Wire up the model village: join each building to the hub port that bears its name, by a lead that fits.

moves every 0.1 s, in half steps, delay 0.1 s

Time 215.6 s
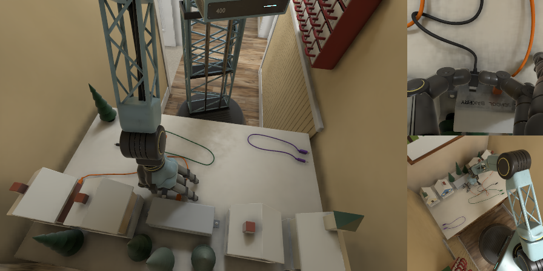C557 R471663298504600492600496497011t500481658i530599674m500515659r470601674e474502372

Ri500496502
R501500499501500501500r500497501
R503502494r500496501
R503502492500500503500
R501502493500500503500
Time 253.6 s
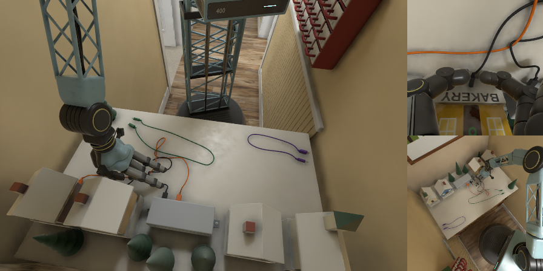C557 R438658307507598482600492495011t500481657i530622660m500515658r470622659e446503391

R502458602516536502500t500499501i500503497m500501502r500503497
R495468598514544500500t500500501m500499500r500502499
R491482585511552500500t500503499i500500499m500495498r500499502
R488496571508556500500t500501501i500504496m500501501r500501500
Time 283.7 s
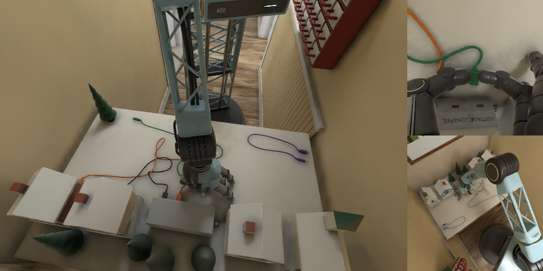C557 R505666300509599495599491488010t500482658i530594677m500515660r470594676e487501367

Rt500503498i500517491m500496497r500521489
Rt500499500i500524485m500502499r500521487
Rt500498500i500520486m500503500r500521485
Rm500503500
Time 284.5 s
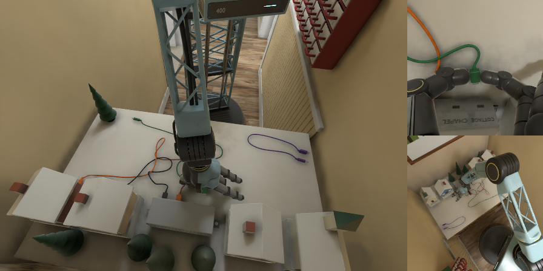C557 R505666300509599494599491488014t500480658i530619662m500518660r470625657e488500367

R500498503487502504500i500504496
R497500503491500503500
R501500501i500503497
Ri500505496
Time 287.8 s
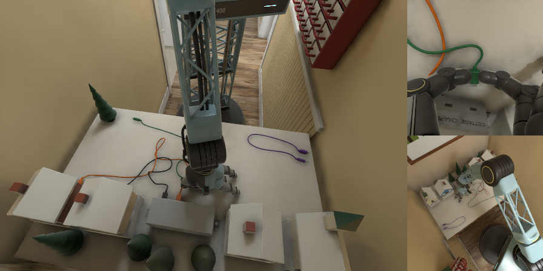C557 R505666301501600501600499507009t500482658i530611667m500515660r470611667e493502365

R497486503486508500500i500496503r500495503
R494484506483512500500t500509495i500496503m500487493
R490484504482514501500t500510494i500496502m500486492r500497502
R491490503484510501500i500496502m500485492r500496502
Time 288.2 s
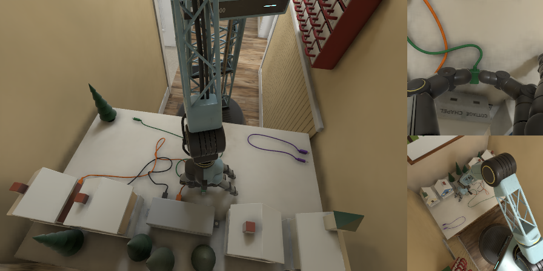C557 R504664301501600493600499502009t500482658i530607670m500515660r470607670e494496367

hold
R497498500497502500500t500511494i500497502m500484491r500496502
Ri500497502m500483490r500496502
Rt500512493i500496502m500482490r500496502
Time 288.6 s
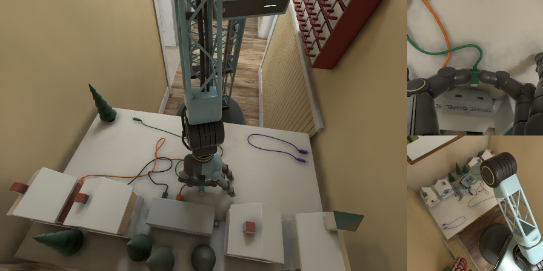C557 R503662301500599486600499497009t500483658i530602673m500515660r470602673e497493368

hold
R494500500500502500500t500513492i500496502m500481489r500496502
R486498497501504501500
R476498493500508503500
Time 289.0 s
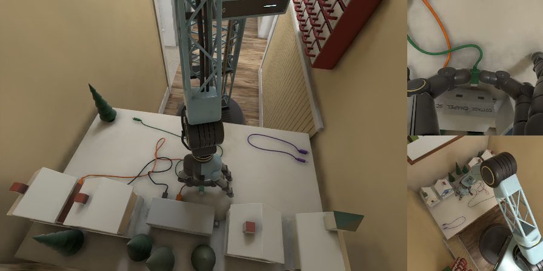C557 R502662301500599486600500496009t500483659i530598675m500515660r470598675e497493368

R473498487499508501500i500498501r500497501
R476500481499508501500
R480500477500508500500
R488504479500506500500
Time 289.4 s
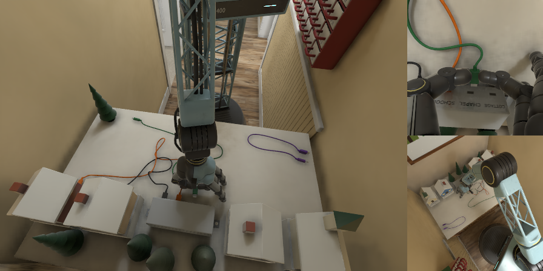C557 R497662298498599485600501490009t500483659i530596676m500515660r470594676e496494368

R493504482500504500500
R497504486499502501500
R499502487
R500502492
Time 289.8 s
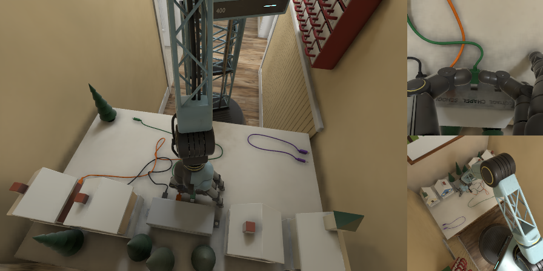C557 R495663294497599486599501487009t500483659i530596676m500515660r470594676e496496367

R499502496
hold
hold
hold
R500500500501502499500
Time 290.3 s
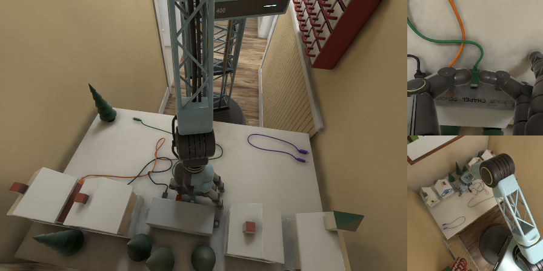C557 R495663293497599485599501487009t500483659i530596676m500515660r470594676e496497366

R501500496
R501500493504502499500
R501500493
R500500494
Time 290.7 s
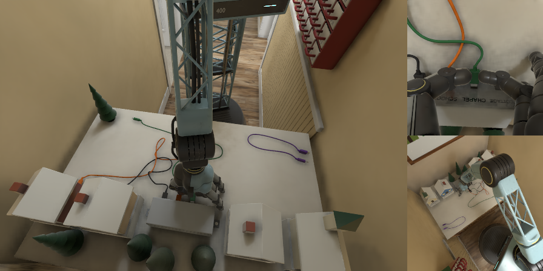C557 R495663293497599487599501486009t500483659i530596676m500515660r470594676e495498366

R500500497
R500500497
R500500497
R500500497
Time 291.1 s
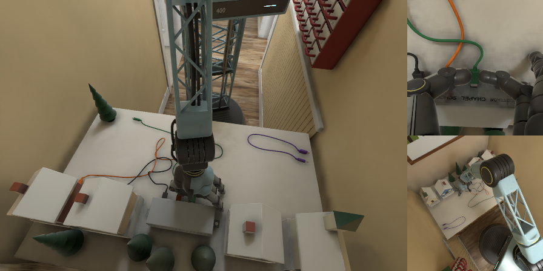C557 R496663292498599488599501486009t500483659i530596676m500515660r470594676e495499366

R499500496
hold
R500498497
R501498496
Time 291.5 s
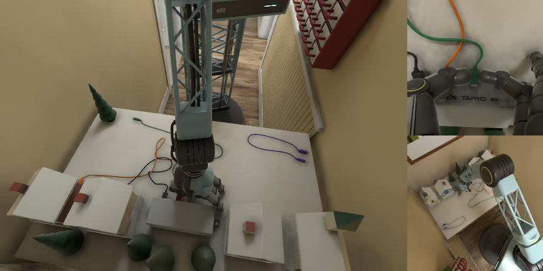C557 R495663291498599488599501486009t500483659i530596676m500515660r470595676e495499366

R500498494
hold
R500500500
hold
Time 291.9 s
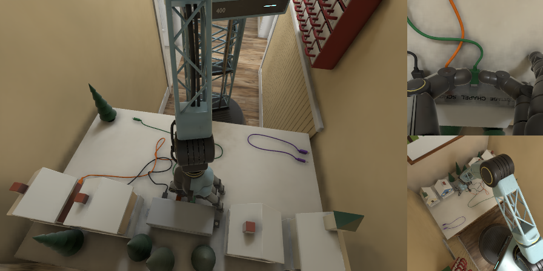C557 R495663291498599488599501486009t500483659i530596676m500515660r470595676e495499366

hold
hold
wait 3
R497500500496496501500
R496502501493490501500
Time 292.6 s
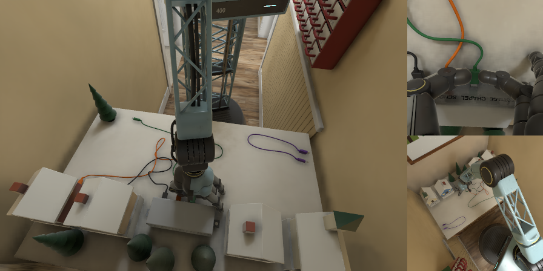C557 R495663291498599487599501487009t500483659i530596676m500515660r470595676e495499366

R496500501494492500500
R497500500
hold
hold
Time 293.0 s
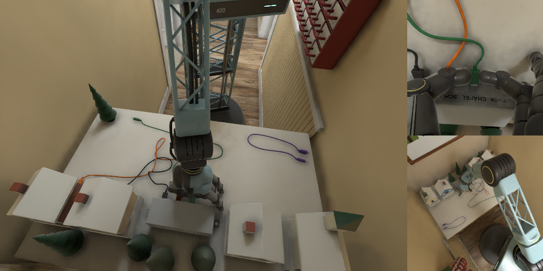C557 R495663291498599484600500491009t500483659i530596676m500515661r470595676e494498366

R500498497
R499498496
hold
R499500496
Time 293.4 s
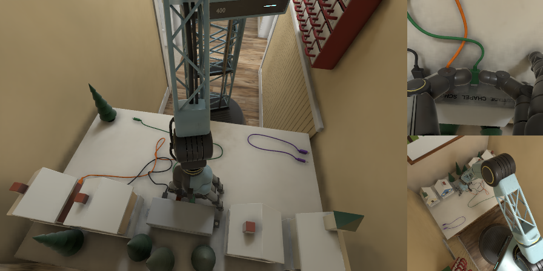C557 R495663291498599484600500491009t500483659i530596676m500515661r470595676e494498366

Ri500499500m500480488
R500500494
R500498494
R499498493
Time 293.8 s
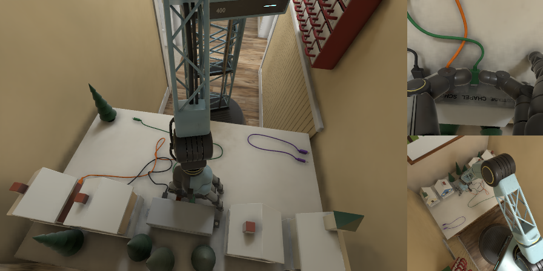C557 R495663291498599484600500491009t500483659i530595676m500515661r470595676e494498366

R500500500
hold
hold
hold
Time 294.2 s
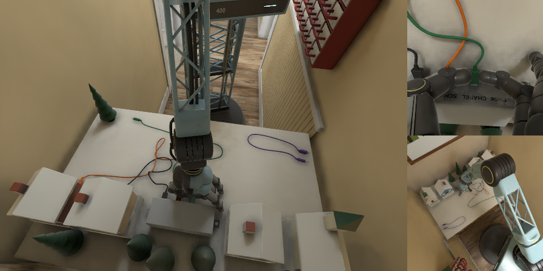C557 R495663291498599484600501491009t500483659i530595676m500515661r470595676e494498366

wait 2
R501498499
R500498494
R500500492
R500500489
hold
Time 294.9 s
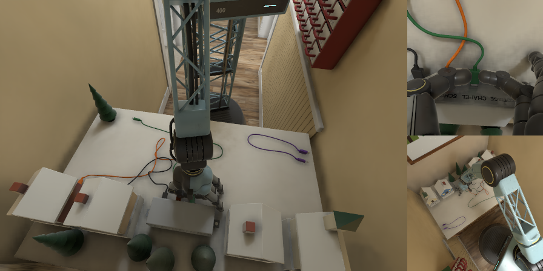C557 R495663291498599484600501491009t500483659i530595676m500515661r470595676e494499366

hold
R499498493
hold
hold
R499500493
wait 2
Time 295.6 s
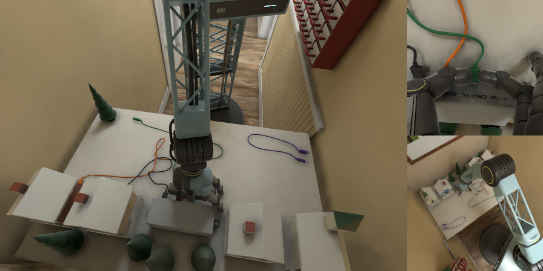C557 R495663290498599484600501491009t500483659i530595676m500515661r470595676e494499366

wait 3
R499498499
R501498504
R506498511504502496500
R512498521510500493500
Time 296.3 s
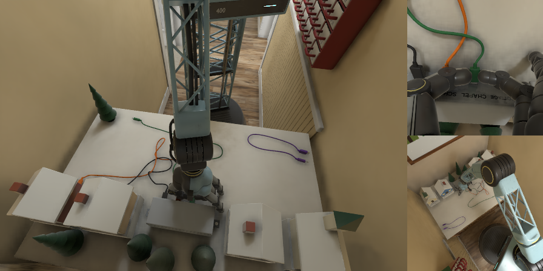C557 R495663290498599483600501492008t500483659i530595676m500514660r470595676e494499366

R524502527516498490500
R535506527517496489500
R535512522520496489500
R524514513520498492500
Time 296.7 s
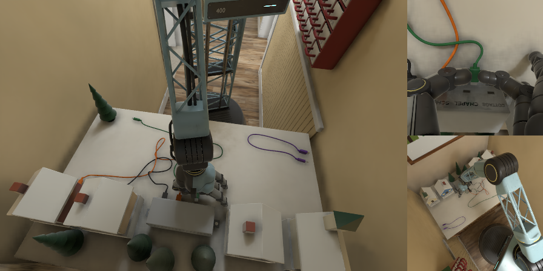C557 R500664295504600493600496493008t500483659i530595676m500514660r470595676e489500367

R513514504514500495500
R507508499509500497500t500513492
Rt500510494i500508496m500486491r500508497
R500500500500500500500t500503497i500517491m500495496r500520489
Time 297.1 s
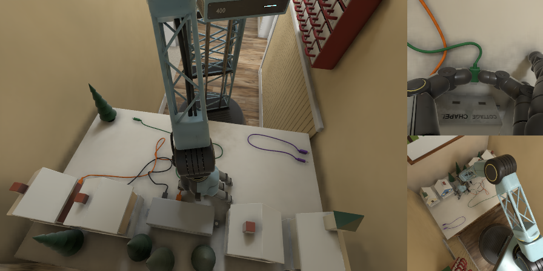C557 R503666297508600503599492493008t500483659i530595676m500514660r470595676e487505365

Rt500498499i500526484m500502499r500526483
Rt500497499i500519487m500503500r500521485
Ri500513489m500504501
hold
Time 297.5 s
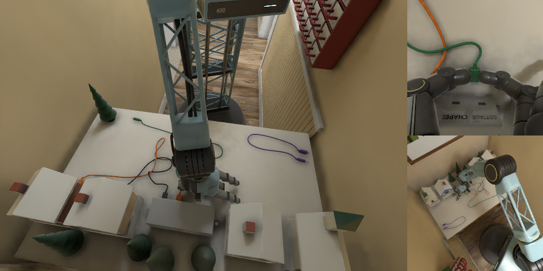C557 R503666297508600503599492493011t500482658i530619662m500516660r470620661e487506365

Rm500501500
Ri500502499
hold
hold
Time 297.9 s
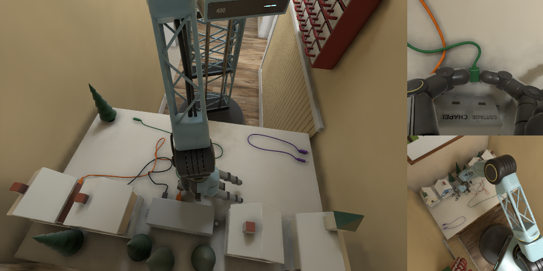C557 R503666297508600503599492493014t500480657i530625656m500518660r470625657e487506365

R500500506493494504500
R501502510489490508500
R503500511487490510500
R503500509489492508500
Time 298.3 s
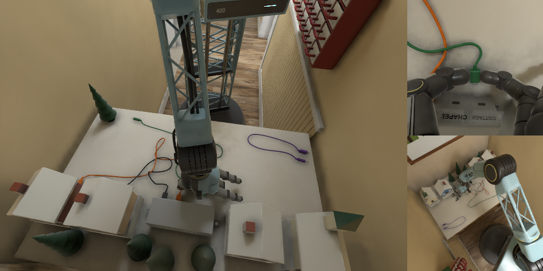C557 R503666298505600499600495497015t500480657i530625657m500518660r470625657e489503365

hold
R500500503
hold
hold
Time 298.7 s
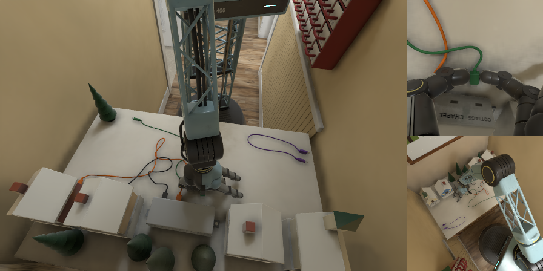C557 R503666299502600494600498501015t500480657i530625657m500518660r470625657e493500366

R500500503
Rt500502500m500498500
Rt500505500m500495500
hold
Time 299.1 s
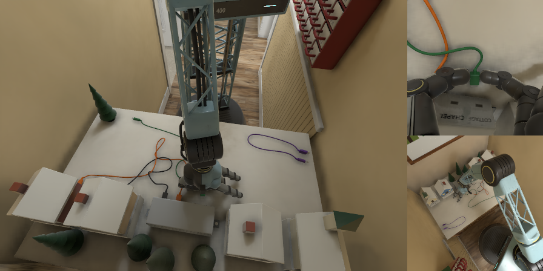C557 R503666299502600494600498500013t500481657i530625657m500517660r470625657e493500366

Rt500499501m500499500
Rt500502498i500498501m500495497r500499501
Ri500496503r500497503
Rt500504498i500496503m500494497r500496503
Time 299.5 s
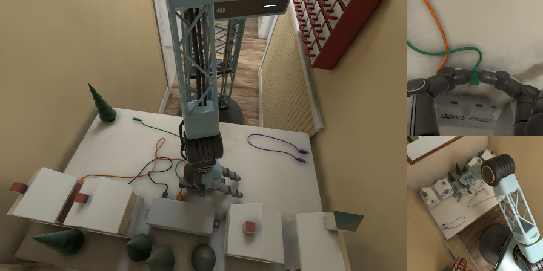C557 R503666299502600494600498500010t500482658i530623658m500515660r470624657e493500366

Ri500494505r500496504
Ri500494505m500493497r500496503
Rt500505497i500494505m500492496r500494505
R501498501i500494504
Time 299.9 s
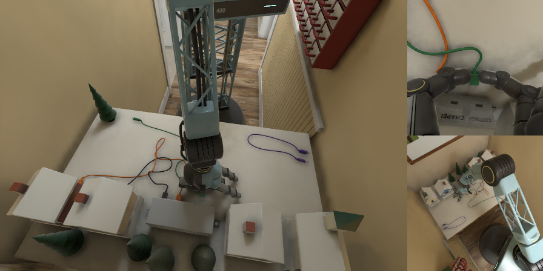C557 R503666299502600494600498500010t500482658i530617664m500515660r470619662e493500366

R501494501t500506497i500495504m500491496r500495504
R501490501497500500500i500495503m500490495r500498502
R496486501489504500500
R489484500483508500500t500508496i500497502m500488494
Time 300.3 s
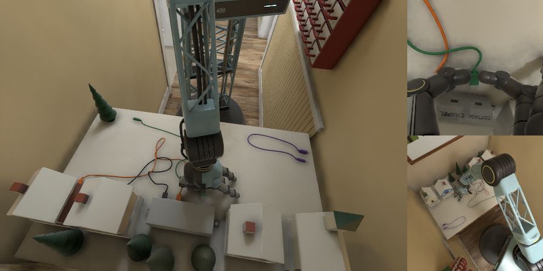C557 R503665299502600493600498500009t500482658i530610668m500515660r470615666e493499366

R482484498483512503500i500497502
R480488497486512503500t500509495i500497502m500487493
R489492497490508501500i500496502m500486492
hold
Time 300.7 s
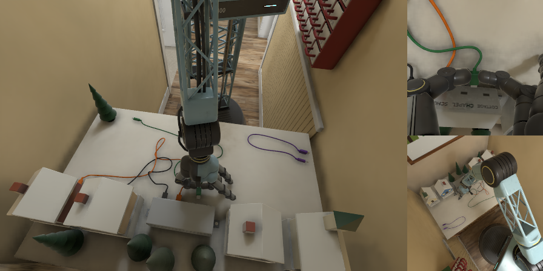C557 R500662298500598481600499492009t500482658i530607670m500515660r470613667e496493368

Rt500510494i500497502m500484491r500499500
Rt500511494i500497502
hold
Rt500512493i500496502m500482490r500502498
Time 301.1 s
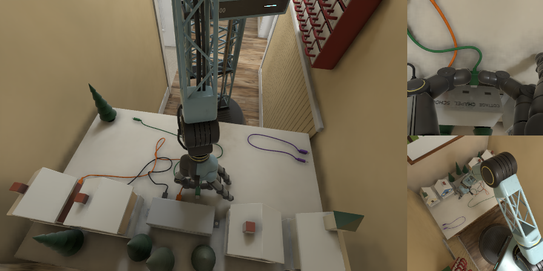C557 R499662298499598481600499492009t500482658i530603672m500515660r470607671e497493368

R494500494501502501500
R487498487504506501500i500496502m500481489r500504497
R483498483504508501500t500513492i500496502m500480488r500504497
R482500484506506500500
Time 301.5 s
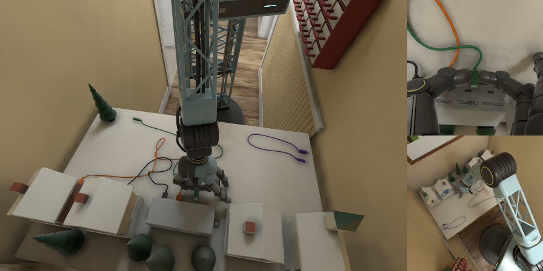C557 R498662297498598482599500489009t500482659i530599674m500514660r470605672e497493368

R486502486504504501500
R492504486501504501500t500514492i500498501m500479488r500504497
R499502487
R499500490
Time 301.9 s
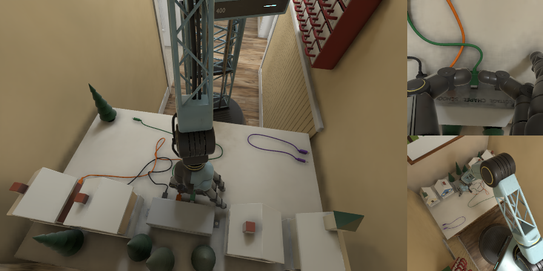C557 R495663294497599485599501486009t500482659i530596676m500514661r470603674e496496367

R497500494500500500500
R499502499
hold
hold
R503502497
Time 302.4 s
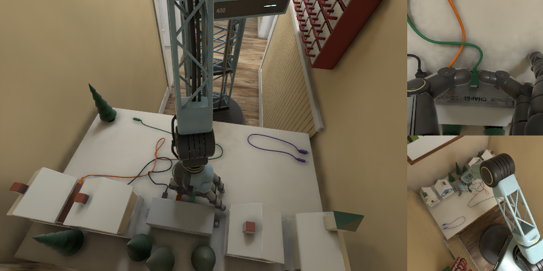C557 R495663293497599485599501486009t500482659i530596676m500514661r470602674e496497366

R506502497
R504504496
R501504496
hold
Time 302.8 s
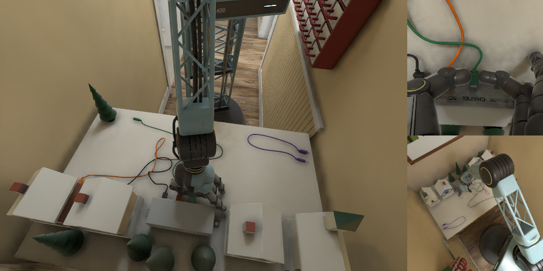C557 R496663292497599485599501486009t500482659i530596676m500514661r470602674e496497366

R500502497
hold
hold
hold
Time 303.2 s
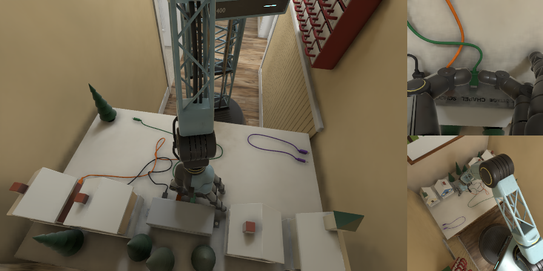C557 R496663292497599485599501486009t500482659i530596676m500514661r470602674e496497366

hold
R500500500
hold
R500500497
hold
R500500494
hold
R499500493
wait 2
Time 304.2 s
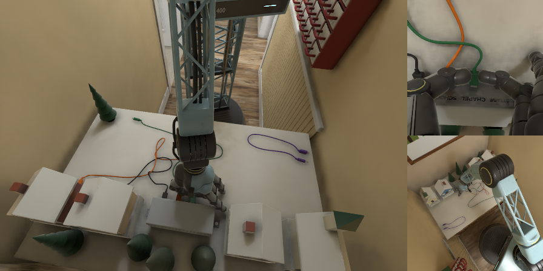C557 R496663292497599485599501486009t500482659i530596676m500514661r470602674e496498366

hold
R499502493
R500502492
R500500492
R499498490
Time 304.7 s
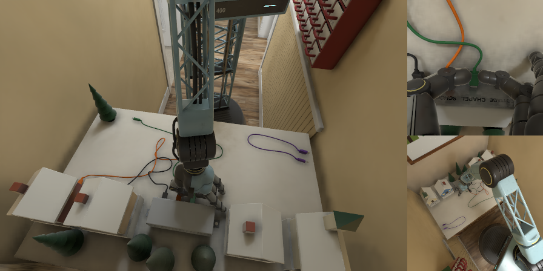C557 R496663292497599485599501486009t500482659i530596676m500514661r470602674e496498366

hold
hold
hold
R497498491497500500500
R497498491497498500500
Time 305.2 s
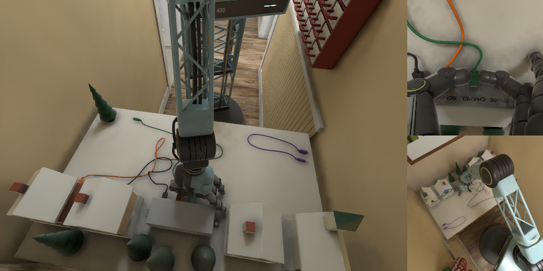C557 R496663292497599485599501486009t500482659i530596676m500514661r470602674e496498366

R497498491496496501500
R499498493494496500500
hold
hold
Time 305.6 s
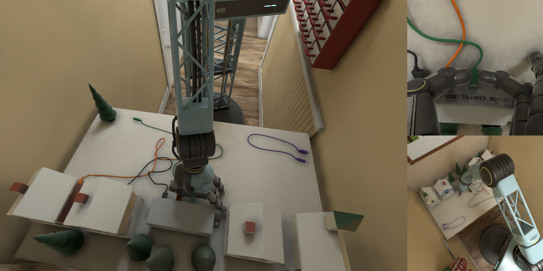C557 R495663291497598482599501489009t500482659i530596676m500514661r470602674e496497366

R499500493
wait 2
R499500493
hold
R497498491
